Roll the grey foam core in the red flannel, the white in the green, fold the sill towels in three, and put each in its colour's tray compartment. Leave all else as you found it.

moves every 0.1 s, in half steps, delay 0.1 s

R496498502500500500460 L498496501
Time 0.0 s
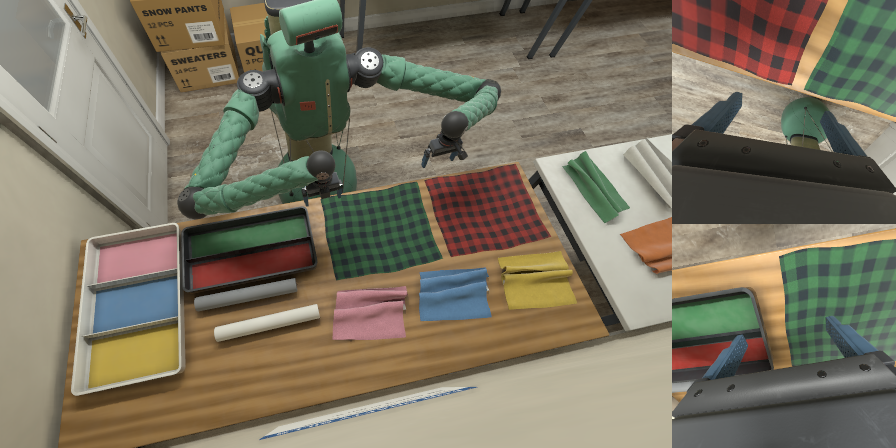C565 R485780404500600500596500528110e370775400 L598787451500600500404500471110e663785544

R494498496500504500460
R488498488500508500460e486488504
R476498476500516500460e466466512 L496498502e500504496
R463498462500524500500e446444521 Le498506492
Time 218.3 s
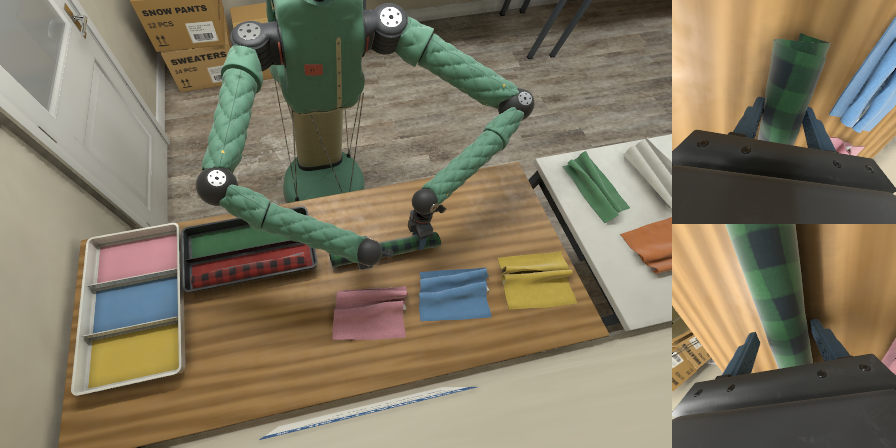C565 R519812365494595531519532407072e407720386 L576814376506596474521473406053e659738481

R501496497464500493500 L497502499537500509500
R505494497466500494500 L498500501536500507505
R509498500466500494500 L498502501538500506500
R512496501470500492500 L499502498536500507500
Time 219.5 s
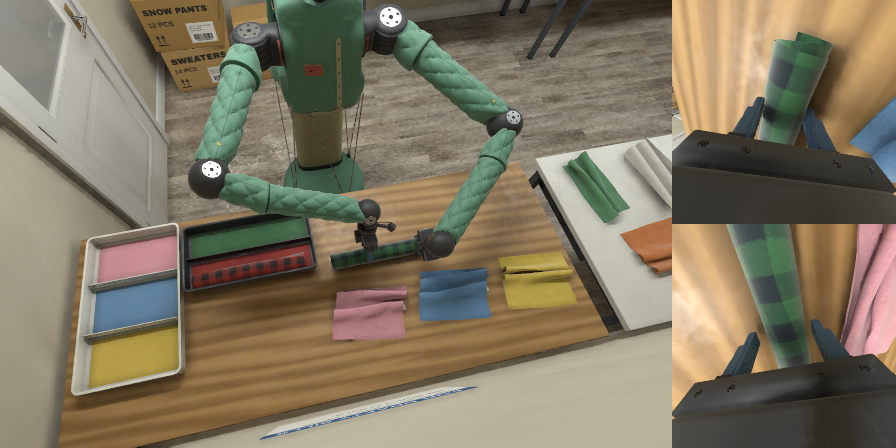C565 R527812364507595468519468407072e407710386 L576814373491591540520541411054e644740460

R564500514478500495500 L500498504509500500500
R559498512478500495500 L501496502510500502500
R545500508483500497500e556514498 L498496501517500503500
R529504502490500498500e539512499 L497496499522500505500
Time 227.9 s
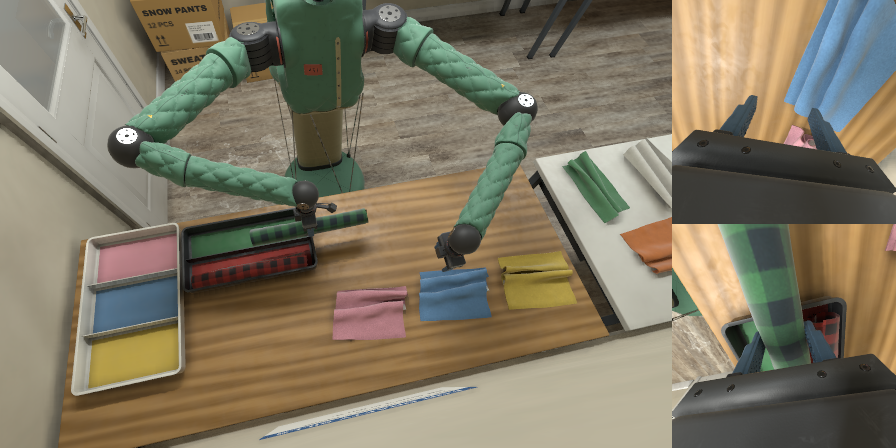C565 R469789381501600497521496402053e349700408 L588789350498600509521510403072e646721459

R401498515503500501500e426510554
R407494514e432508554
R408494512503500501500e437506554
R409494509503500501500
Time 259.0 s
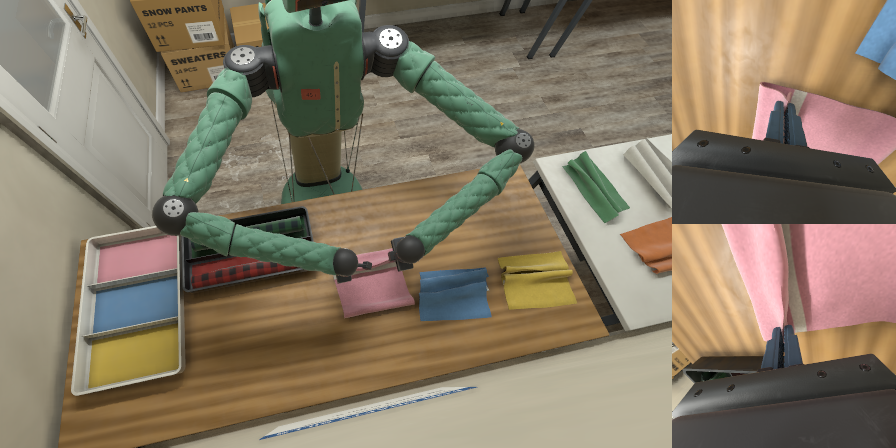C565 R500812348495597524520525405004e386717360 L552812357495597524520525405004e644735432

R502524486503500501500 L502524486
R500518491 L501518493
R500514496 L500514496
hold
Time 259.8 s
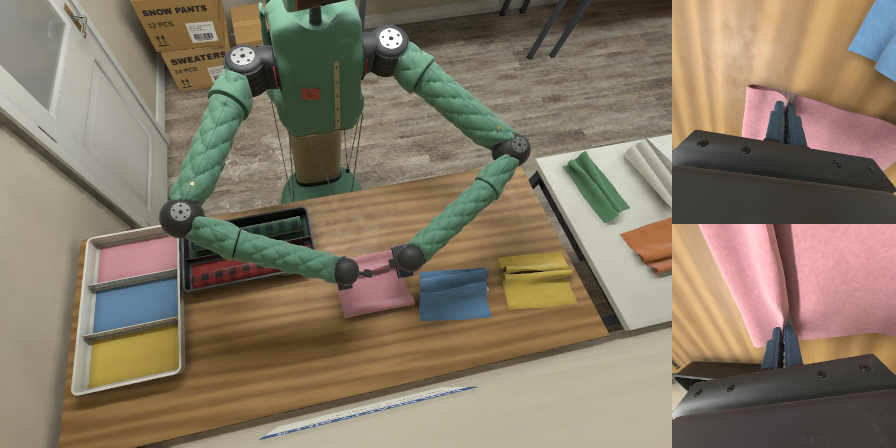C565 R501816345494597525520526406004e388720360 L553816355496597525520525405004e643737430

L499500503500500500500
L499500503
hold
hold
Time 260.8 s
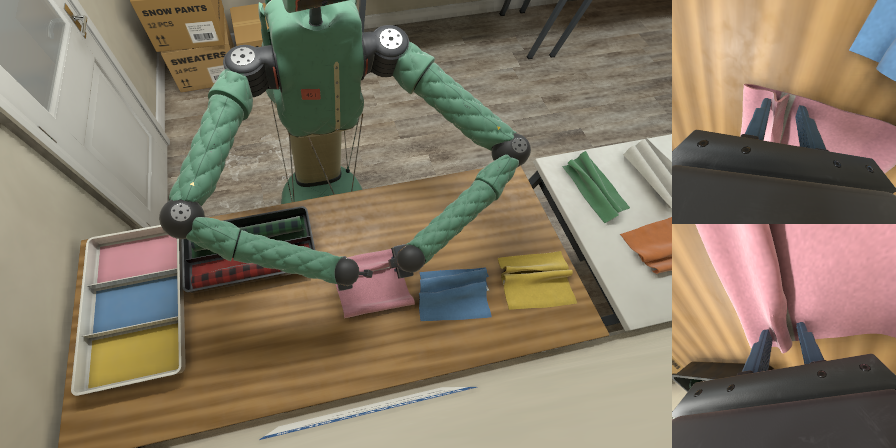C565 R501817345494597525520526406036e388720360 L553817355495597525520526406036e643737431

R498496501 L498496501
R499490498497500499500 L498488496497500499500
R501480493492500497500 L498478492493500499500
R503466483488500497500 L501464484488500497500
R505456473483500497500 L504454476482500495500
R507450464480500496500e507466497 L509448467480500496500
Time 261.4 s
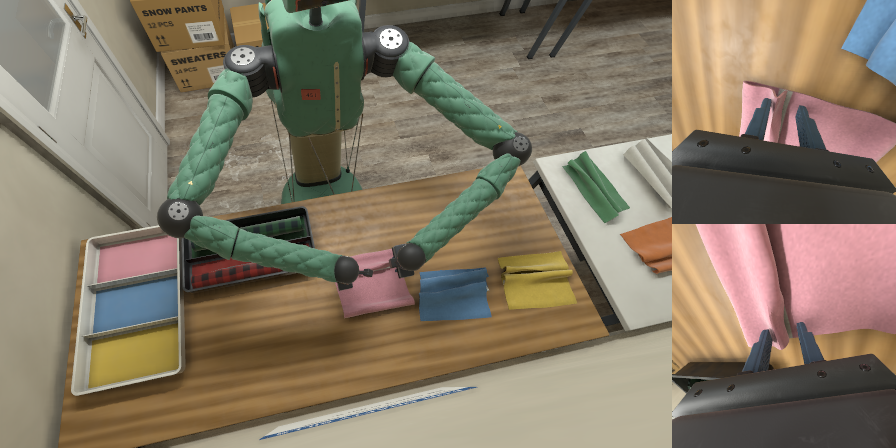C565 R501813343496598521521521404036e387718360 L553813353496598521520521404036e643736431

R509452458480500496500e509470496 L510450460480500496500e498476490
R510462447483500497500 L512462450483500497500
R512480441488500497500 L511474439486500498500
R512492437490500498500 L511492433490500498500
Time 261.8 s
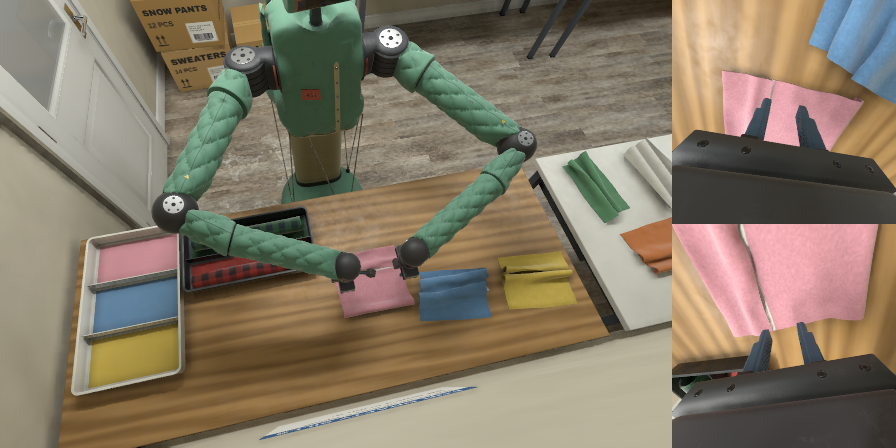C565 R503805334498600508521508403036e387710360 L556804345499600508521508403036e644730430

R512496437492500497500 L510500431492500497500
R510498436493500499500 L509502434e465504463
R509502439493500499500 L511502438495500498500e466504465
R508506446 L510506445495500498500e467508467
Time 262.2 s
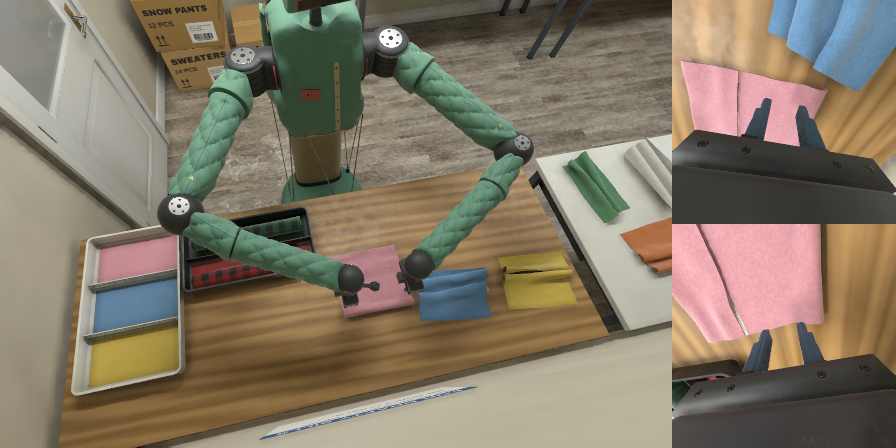C565 R506804320499600503521503402036e392711358 L558804331500600503521503402036e640730425

R506516455 L508516456e469516471
R504516467497500499500 L505516469
R506514480 L501512479
R500508491 L500504491
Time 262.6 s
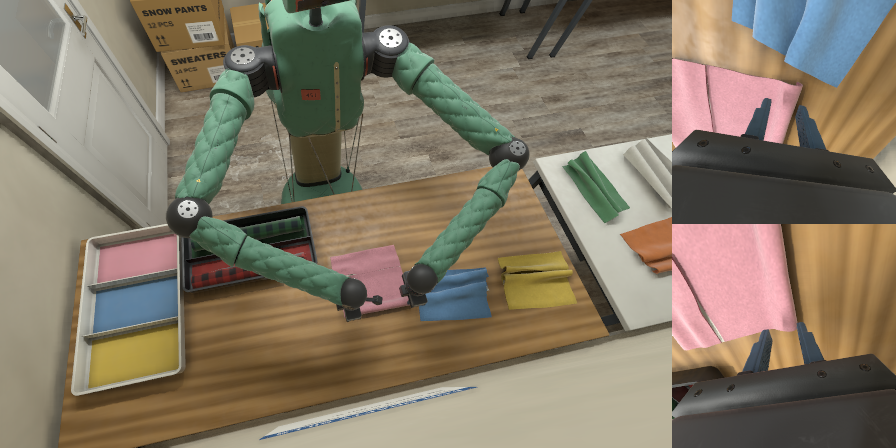C565 R508807310500600501521501402036e396713358 L560807321501600501521501402036e636731421

R500502500
L499496503
hold
R497496504500500500495 L499498503498500501495
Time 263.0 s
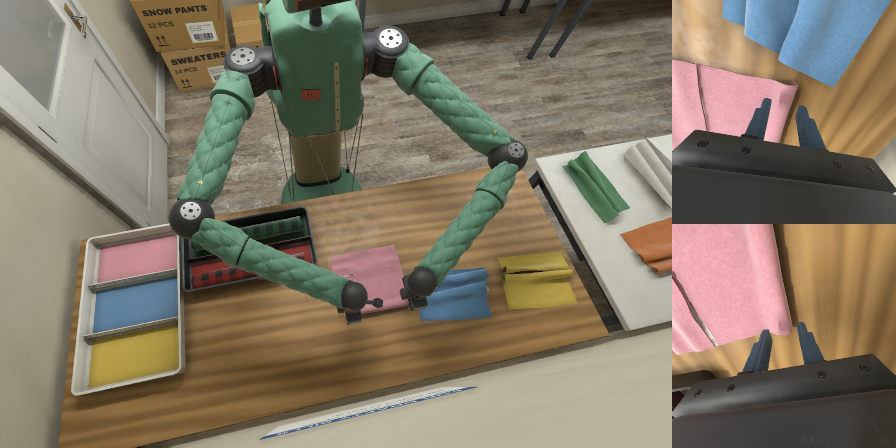C565 R509809309500600500521500402036e397714357 L561808319501600501521500402036e635732421

R496494511 L496496511
R495492522 L495492522
R491488537500500500495 L492488539500500500495
R489484552500500500495 L487488552
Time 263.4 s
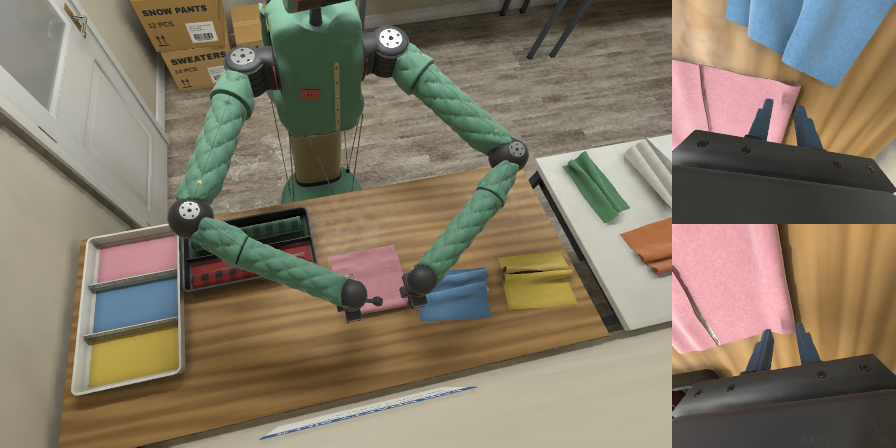C565 R508808311500600500521500402031e396713358 L560807321500600500521500402031e636732422

R488484563500500500495e484494503 L483486563500500500495e513500514
R486486570500500500495e482494504 L483486568e517498517
R485492571500500500495e482500504 L484490569500500500495e515502517
R483500572500500500495e482508504 L483500572e514510520
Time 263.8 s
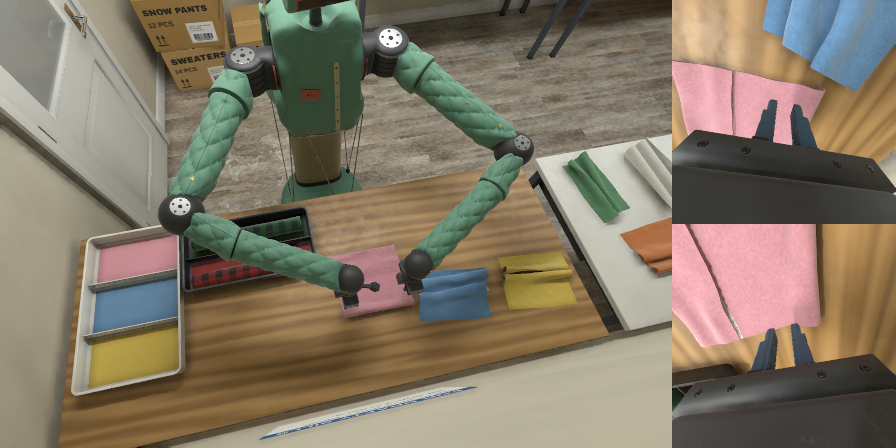C565 R506806323500600500521500402021e391710359 L558805333500600499521499402021e641730427

R481508573502500499495e482510504 L484504574502500499495e514510520
R481512573502500499495 L483510572e513514518
R483516572500500500496 L484514569e513516518
R484518565500500500500 L485518567e510516517
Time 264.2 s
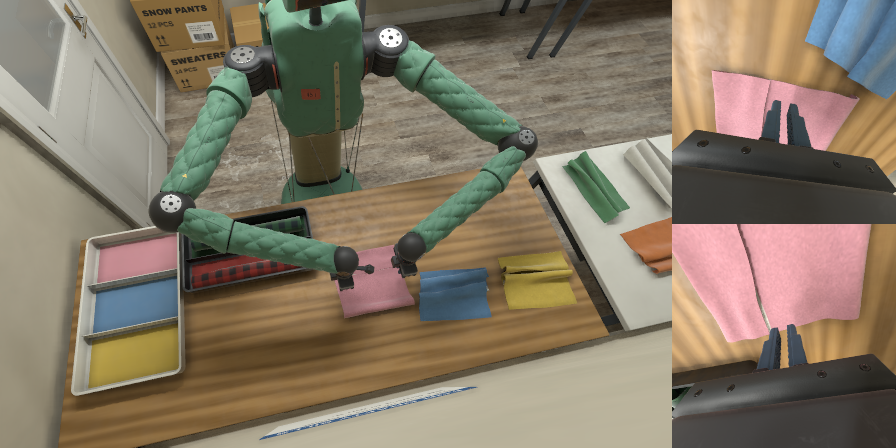C565 R503807338500600500521500402011e385710360 L555807348501600500521500402011e646731433

R488532550 L490532553e504522514
R494540529 L495544531e497526504
R498540514 L498544514500500500503
R499530507 L498530505
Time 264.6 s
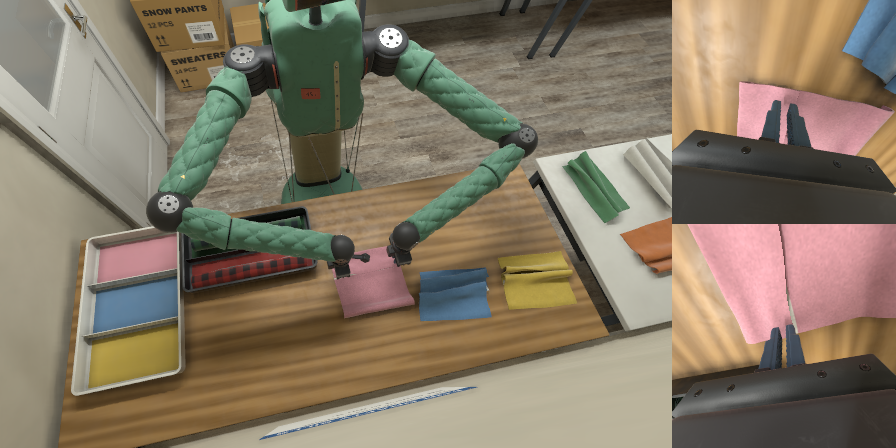C565 R501813348500600499521499402008e383713361 L553813358501600500521500402011e649734437

R499512503 L498510501500500500497
hold
hold
hold
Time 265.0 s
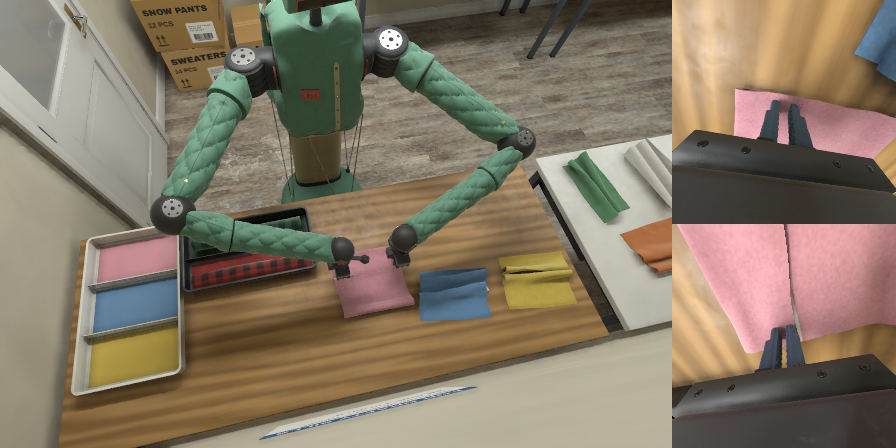C565 R501818348500600500521500402008e383716361 L553817358501600500521500402014e648736437

hold
hold
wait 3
L498498501
R496500502 L498500501
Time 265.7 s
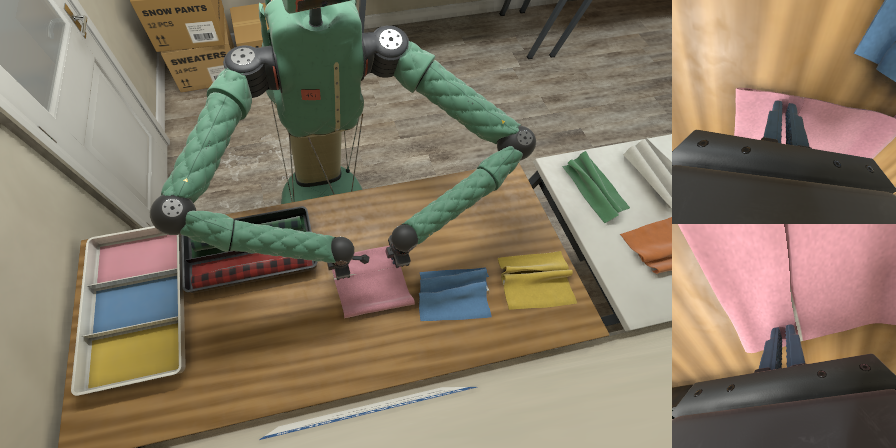C565 R501818348500600500521500402008e383716361 L553817358501600500521500402008e648736437

hold
L497500504
R499498503
hold
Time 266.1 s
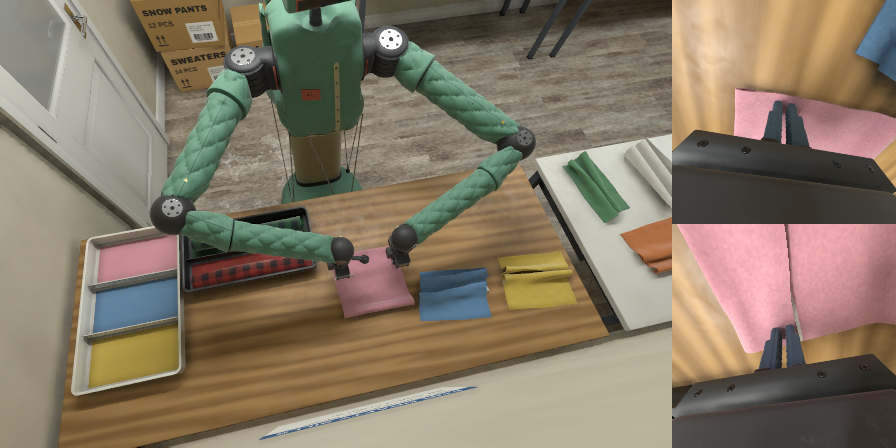C565 R500818348500600500521500402008e383716361 L553818358501600500521500402008e648737437

hold
R498498501
L498498501
hold
R499498498 L498498496
R501500493 L500498491
R501500488 L501498488
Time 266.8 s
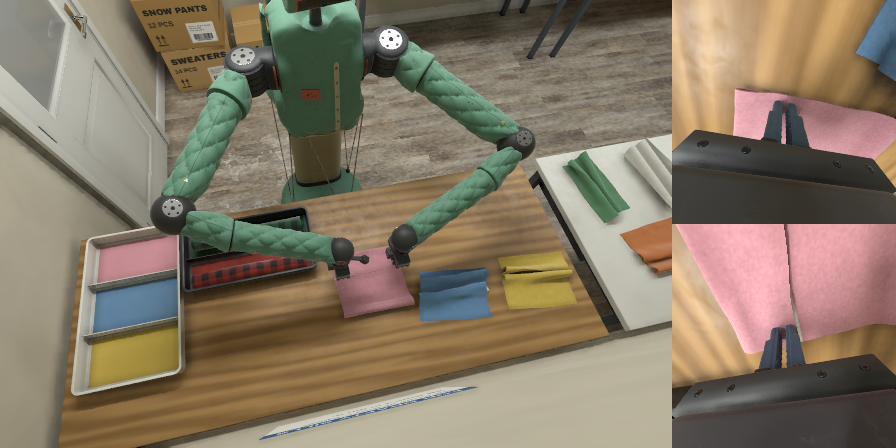C565 R501818348500600500521500402008e383716361 L553818358501600500521500402008e648737437

R501500488 L502500490
R499498489 L500500491
R500498491 L500498491
L499498494
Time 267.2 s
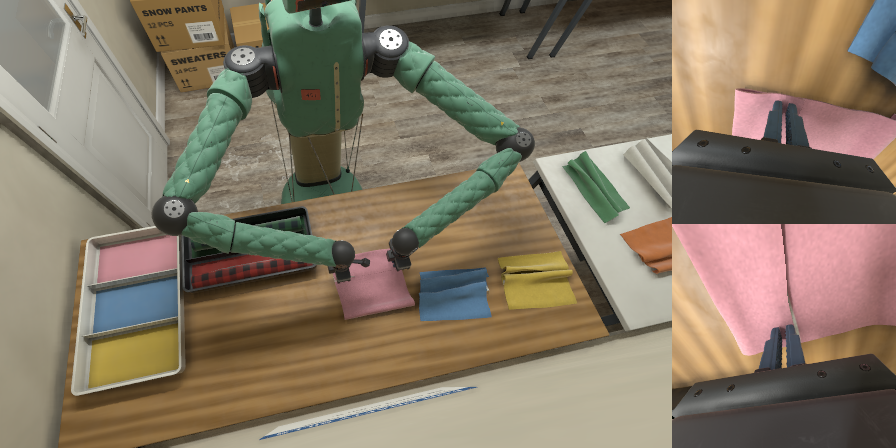C565 R501819345500600500521500402008e384717361 L553818355500600500521500402007e647737436

R499500498
hold
R498498501
hold
R498494501 L498494501
R497484499 L497484499
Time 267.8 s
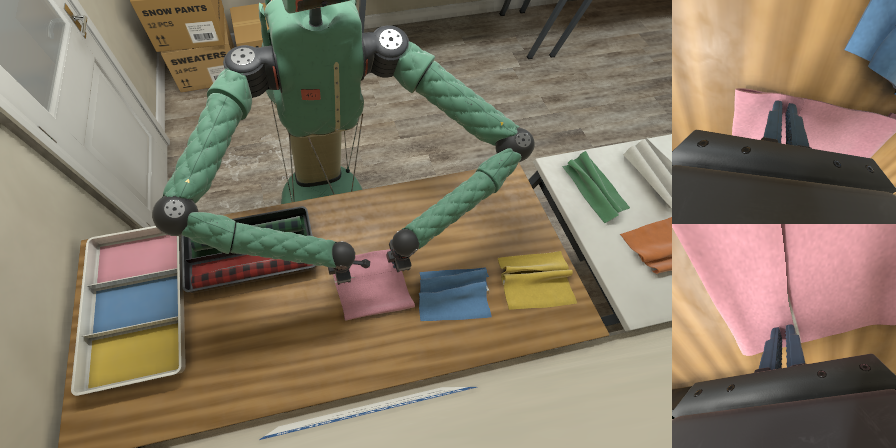C565 R501819345500600500521500402008e384717360 L553818355501600500521500402007e647737436

R499472494 L497470495500498500500
R500456487 L498454486
R505448473 L502446471e488480479
R509452454 L505450454e482480471
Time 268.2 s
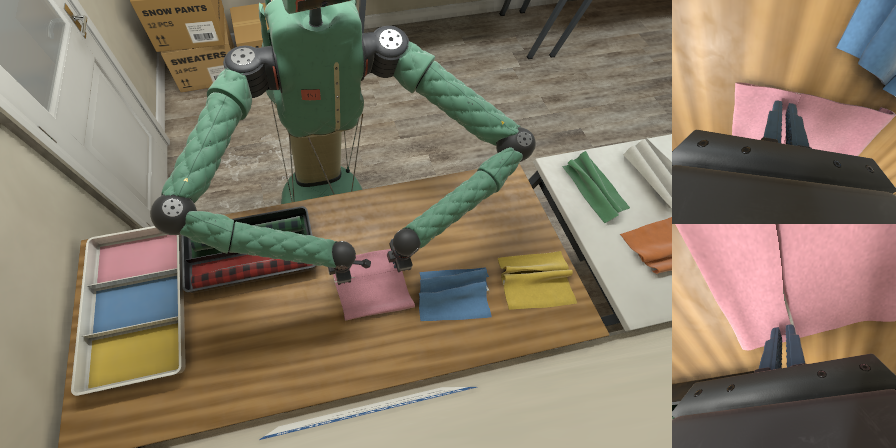C565 R502814343500600500521500402008e384715361 L553813353500600500522500402008e647735435

R513460439 L510458440e476484467
R513466432 L512466431e471490463
R514470430 L514470425e468492460
R511484429 L515480427e466500461
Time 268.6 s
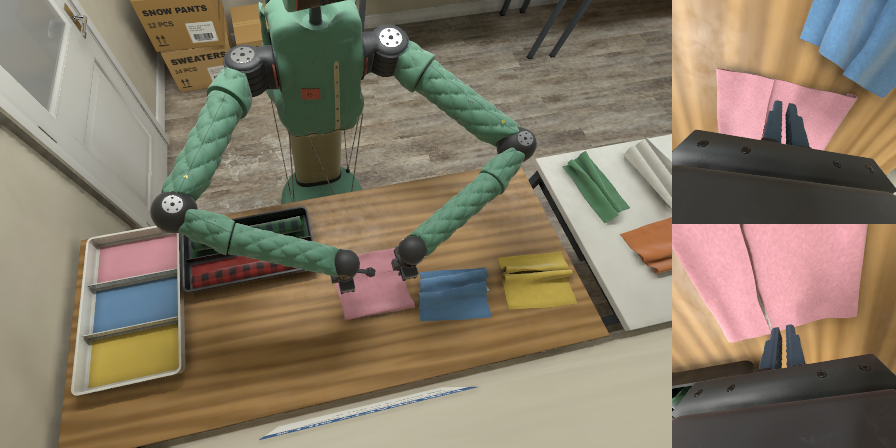C565 R504805331500600500521500402008e387710360 L555805341500600500522500402008e644731430

R513486428 L515486427e464502460
R514494425 L515494424e461506459
R515504429 L513504428e456510457
R512508435 L512508435e457512460
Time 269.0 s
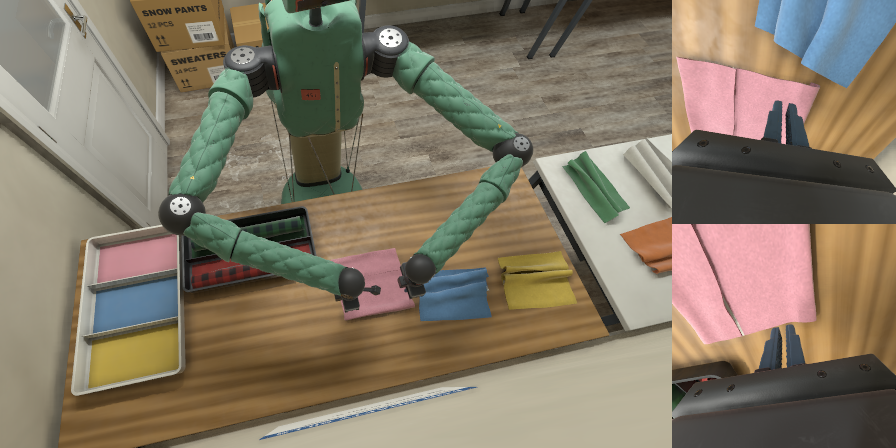C565 R507804316500600500521500402008e393711358 L559803326500600501522501402008e638730423

R508512450 L508512450e462514467
R503522472 L503520474e472520478
R499516489 L501516493
R497508499 L499508503
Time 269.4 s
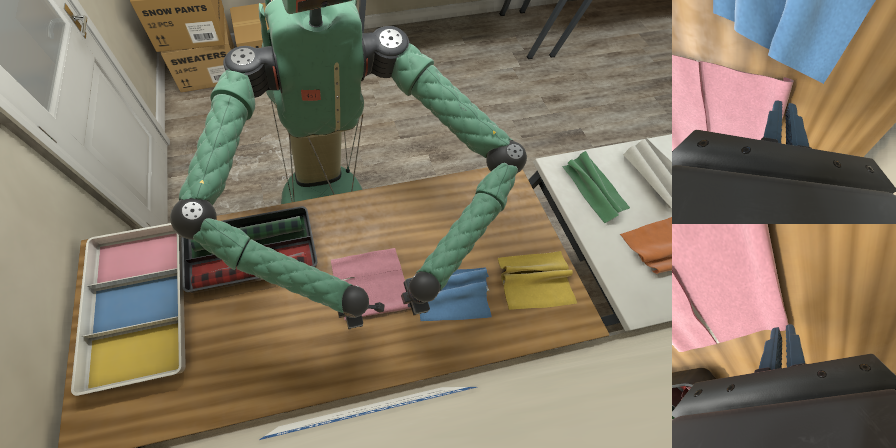C565 R509808305500600500521500402008e399714357 L561807315500600501522501402008e633731418

hold
hold
hold
R498496510500500500528 L497496508500500500529
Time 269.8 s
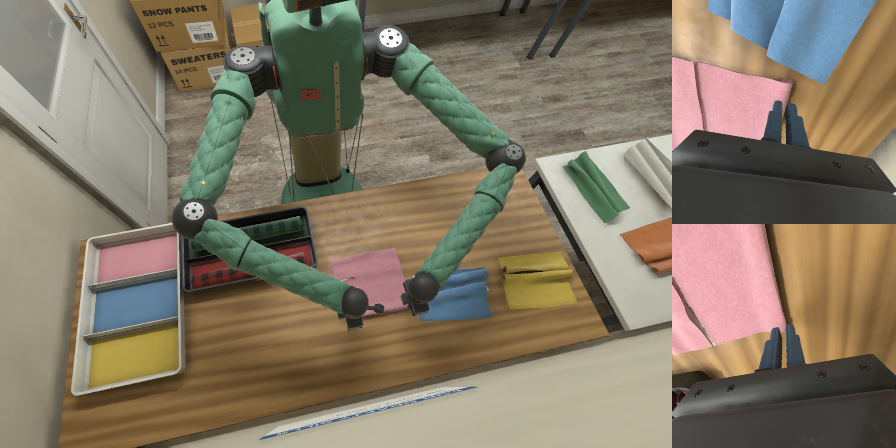C565 R509808305500600500521500402008e399714357 L561808315500600500522500402008e633732419

R497494521 L496496520
R493494536 L492494535
R491494546 L489494547
R488498554 L486496555
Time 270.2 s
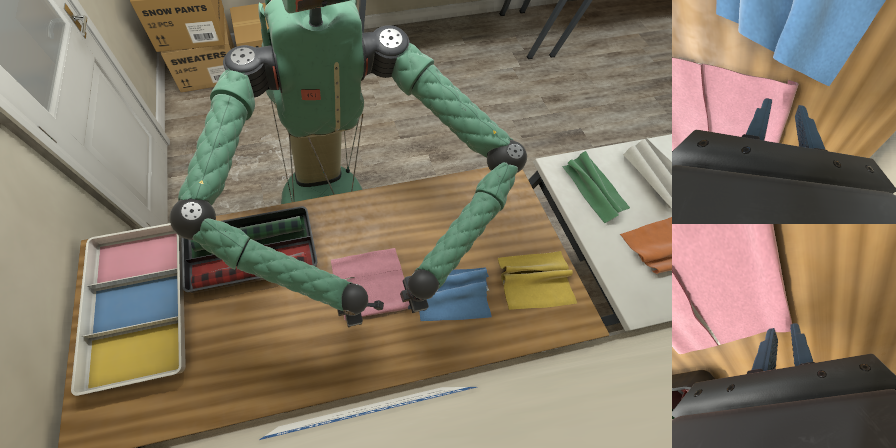C565 R509808308500600500521500402031e397714357 L560808318500600500522500402037e635732420

R486502560 L486502560e514508516
R488514559 L485512558e511510515
R489524552 L487522552e508516512
R492534539502500499500 L492534539e501524506
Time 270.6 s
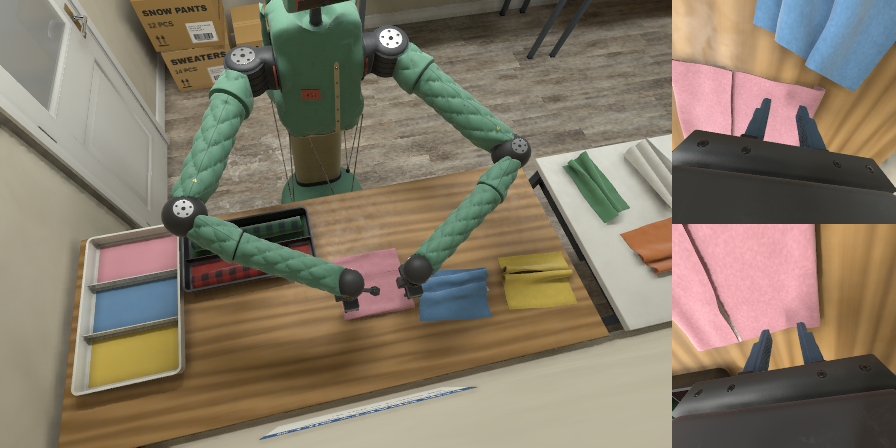C565 R507809320500600499521499402036e392713358 L558808330500600500522500402037e639732425

R494540525e508528498 L493540523e493526499
R497532508 L495532509
R499522503 L497524504
R499512503
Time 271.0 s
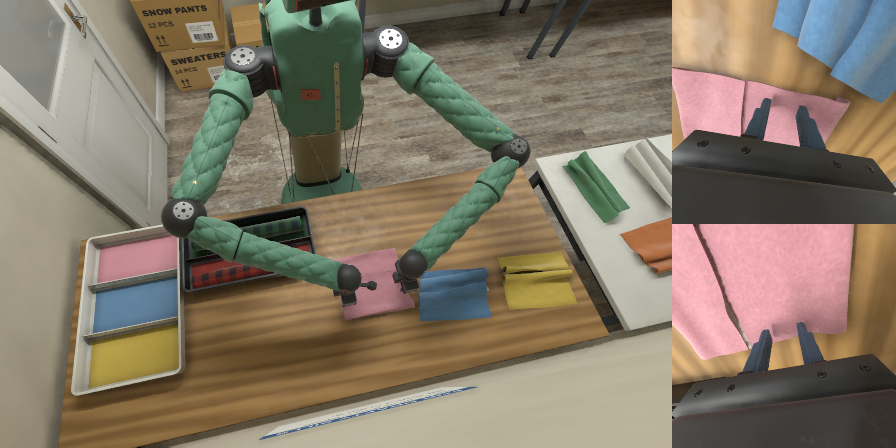C565 R506817325500600500521500402036e391717359 L557816335500600500522500402037e641736427

L499500503
hold
hold
L496498502
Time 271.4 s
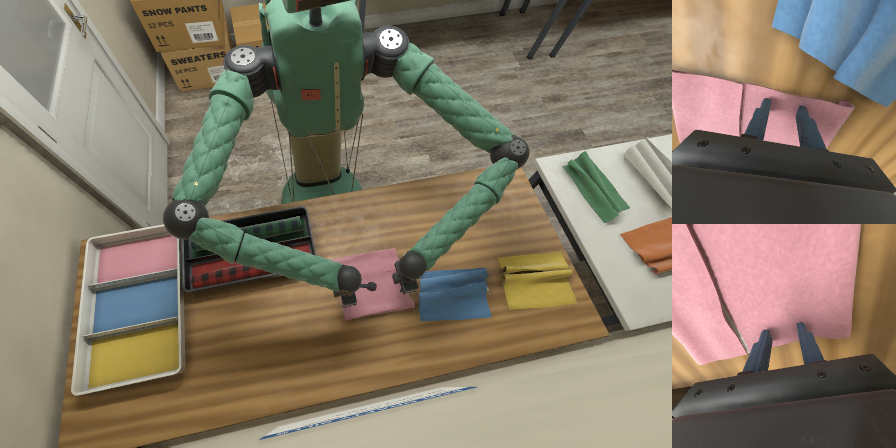C565 R506819325500600500521500402036e392718359 L557818335500600500522500402037e640736428

R498500501 L496500502
R498502501 L498502501
R498504501 L498504501
R498502501 L498504501
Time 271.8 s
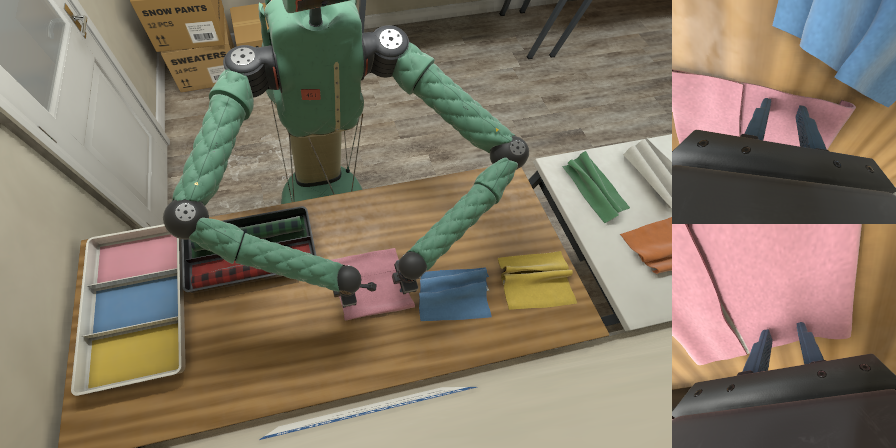C565 R506819325500600500521500402036e392718359 L557818335500600500522500402037e640737427

R499502503 L499504503
R497504504 L499502503
hold
L498502501
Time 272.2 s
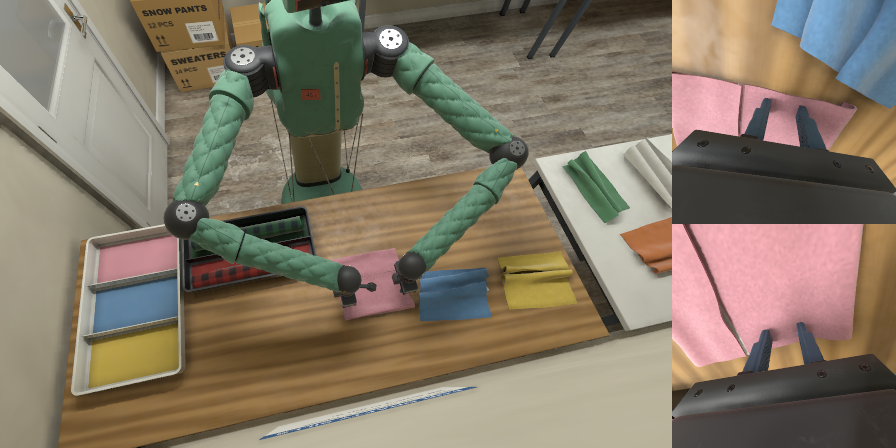C565 R506820325500600500521500402036e392718359 L557819335500600500522500402037e640737428

hold
R498502501
R498502501500500500495 L499502503500500500495
hold
R498504501500500500495
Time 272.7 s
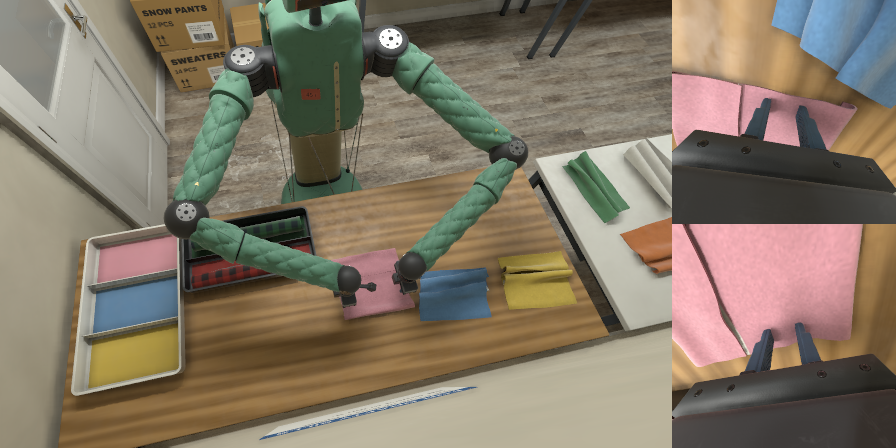C565 R506820325500600500521500402031e392719359 L557819335500600500522500402037e640737427

hold
R497502504500500500495 L498504501500500500495
hold
R496502502500500500495 L499502503500500500495
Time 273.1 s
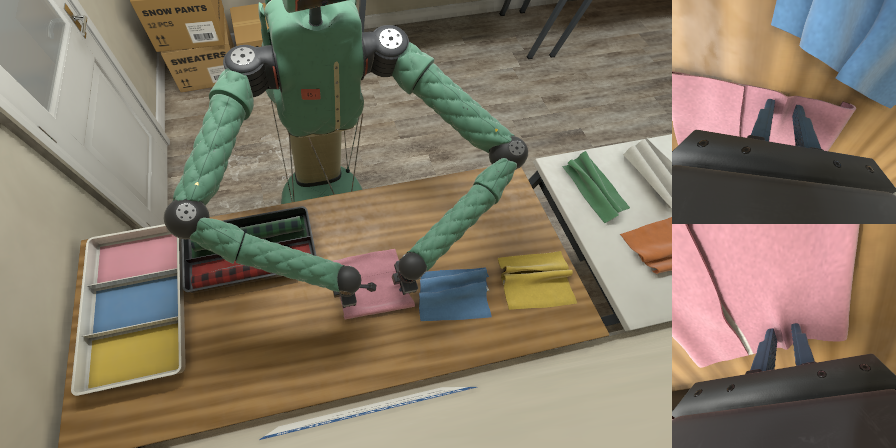C565 R506820325500600500521500402022e392719359 L557819335500600500522500402027e640738427

hold
R498504501500500500495 L499504503500500500495
hold
R499502503500500500496 L499502503500500500495
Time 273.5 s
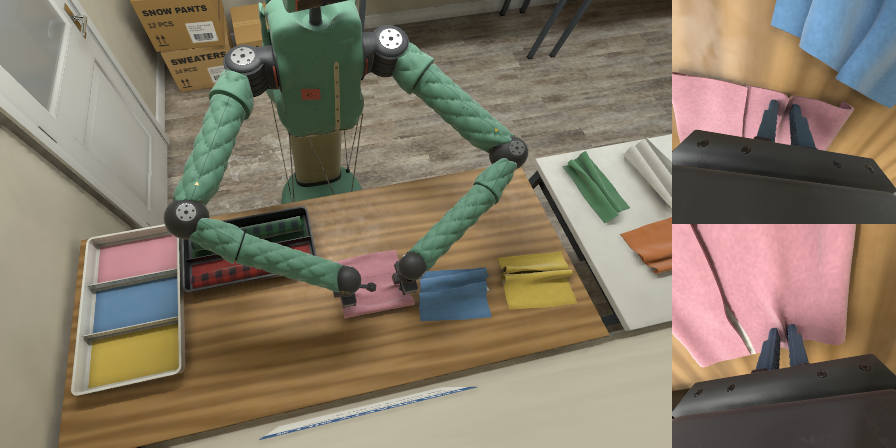C565 R506820325500600500521500402013e392719359 L557819335500600500522500402018e640738428

hold
R497502504500500500497 L499504503500500500496
hold
L499502503499500498497
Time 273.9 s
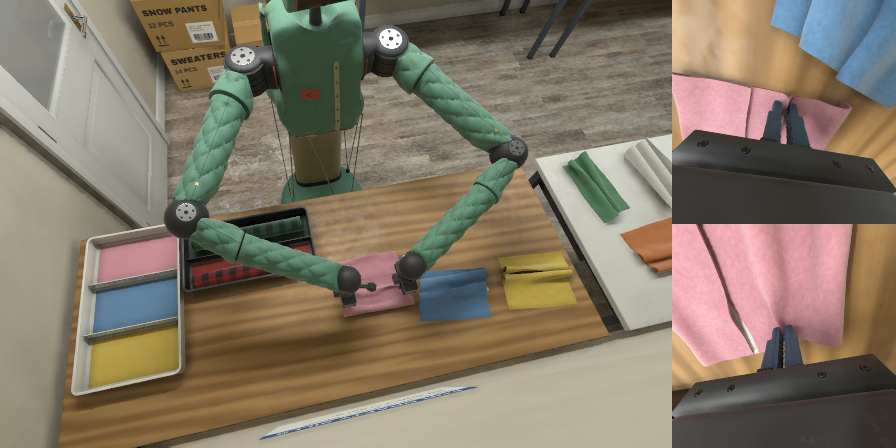C565 R506820325500600500521500402004e392719359 L557819335500600500521500402009e640738428

hold
R498504501500500500497 L499504503502500499497
hold
hold
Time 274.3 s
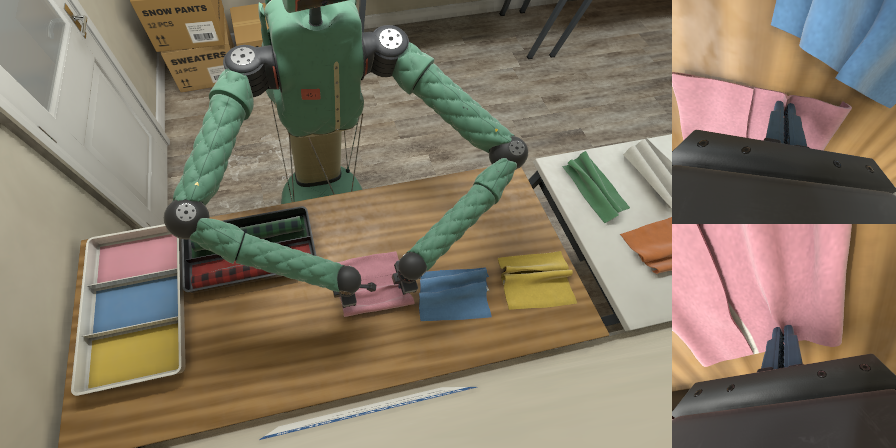C565 R506820325500600500521500402004e392719359 L557819335500600500521500402004e640738428

R498494501500500500505 L499494503500498500505
R498482501 L500482504
R499464503 L502464504
R497446504 L502446504
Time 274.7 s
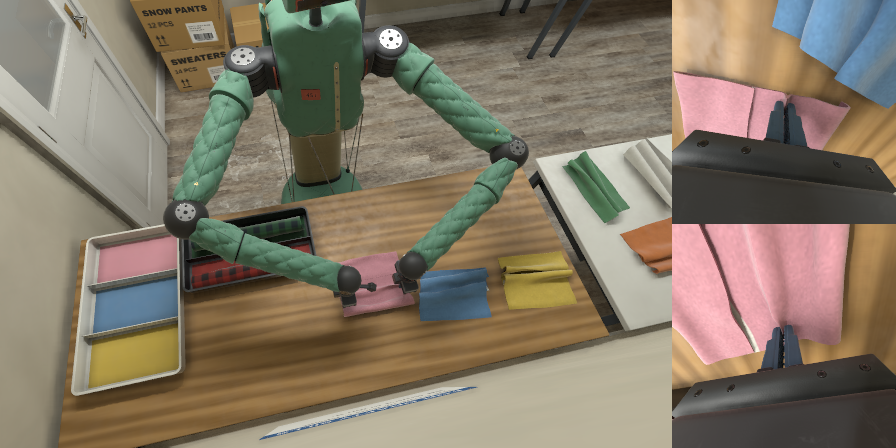C565 R506818324500600500521500402004e392718359 L557818335500600500522500402004e640737428

R496434502 L500432500
R496430495 L500426496e493472485
R497428488 L500428487e489470481
R498428481 L502430481e488472479
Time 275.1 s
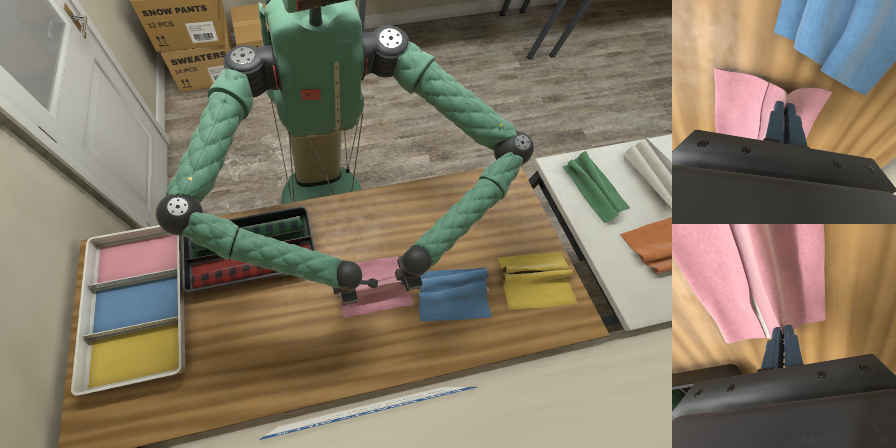C565 R505805324500600500521500402004e389712359 L557804335500600500522500402004e642732428

R501428478 L501434478
R501430478e516474497 L500432476
R500426476 L500428476
R500430476 L500428476
